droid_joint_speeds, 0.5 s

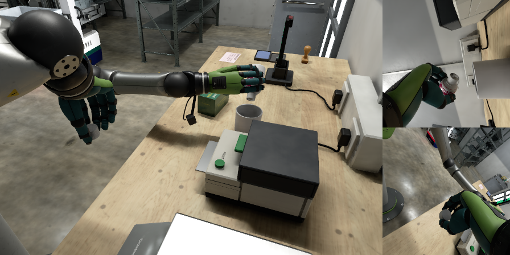R joints 89 12 -78 76 117 -80 -55, 489 91 208, 0 0 -100, -50 87 0, 22, tips 15 29 124, 21 65 126, 4 65 125, -12 60 121, -27 62 109. L joints 31 38 -18 80 -34 -29 10, 734 501 143, 58 78 -23, -79 47 -41, 36, tips 19 -22 124, 21 -73 125, 4 -73 125, -13 -69 121, -28 -67 110. Camera 804 -209 502, -28 75 -59, 94 34 -1

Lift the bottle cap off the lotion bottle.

[0.00, 0.00, 0.00, 0.00, 0.00, 0.00, 0.00, 0.93, 0.000, 0.000, 0.000, 0.000, 0.000, 0.000, 0.000, 0.000, 0.000, 0.000, 0.000, 0.000, 0.000, 0.000, 0.000, -0.04, -0.06, -0.01, -0.04, -0.57, 0.10, -0.05, 0.78, 0.000, 0.000, 0.000, 0.000, 0.000, 0.000, 0.000, 0.000, 0.000, 0.000, 0.000, 0.000, 0.000, 0.000, 0.000]
